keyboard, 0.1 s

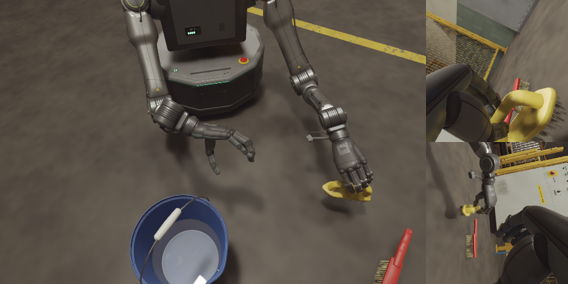R 13 685 426, 36 69 -63, 93 -25 26, 94, tips 18 0 148, 25 112 149, 5 111 149, -15 112 145, -33 113 127. L 425 836 409, 43 77 -48, 22 43 88, 18, tips 18 -38 148, 25 -74 149, 5 -74 149, -15 -68 145, -32 -70 130. Camera 999, -6 80 60, 100 7 0

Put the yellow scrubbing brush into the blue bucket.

L> a17 s1 e3 x15
